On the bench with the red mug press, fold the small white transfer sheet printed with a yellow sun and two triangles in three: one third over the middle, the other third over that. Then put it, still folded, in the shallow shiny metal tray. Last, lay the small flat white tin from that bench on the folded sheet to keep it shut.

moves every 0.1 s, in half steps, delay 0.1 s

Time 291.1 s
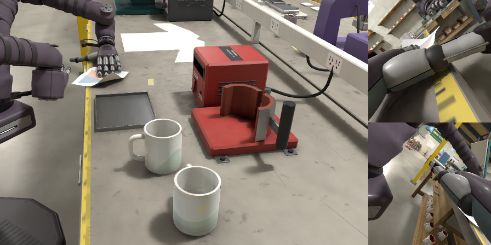C531 R400633501486588545480453586032t561618582i527660610m504670617r482661611l458636596e371554393 L433641556512590458494543590114t635512532i527339609m504328615r482339611l459364596e343568596

L485502499504490500500
L479502500504486500500
L475502500504480500500
L472502501504478502500
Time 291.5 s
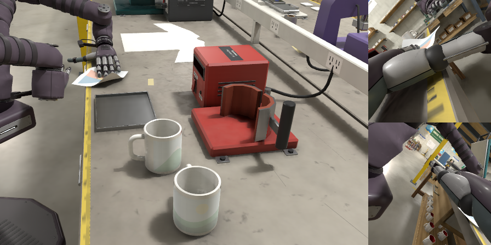C531 R400633501486588545480453586032t561618582i527660610m504670617r482661611l458636596e371554393 L431641556514590459489543590114t635512532i526339609m504328615r482338611l459364596e338566594

L470502502504476502500
L470504502504476502500
L470502502504476502500
L470502500504476502500
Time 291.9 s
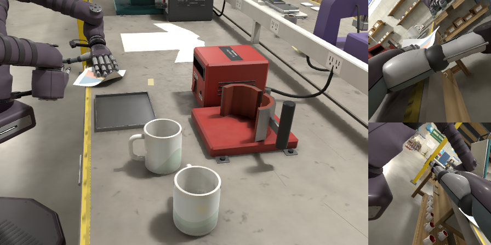C531 R400633501486588545480453586032t561618582i527660610m504670617r482661611l458636596e371554393 L428641556518590461480542588114t635512532i527339608m504328615r482338611l459364596e332564592

L470502500504476502500
L472502501504476502500
L474504502504478502500
L477502501504482502500
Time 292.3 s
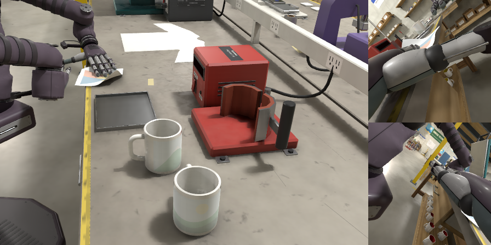C531 R400633501486588545480453586032t561618582i527660610m504670617r482661611l458636596e371554393 L423641557523590464468542585114t635512532i527339608m504328615r482338611l459364596e323561587

L481502501504486502500
L487502500
hold
hold
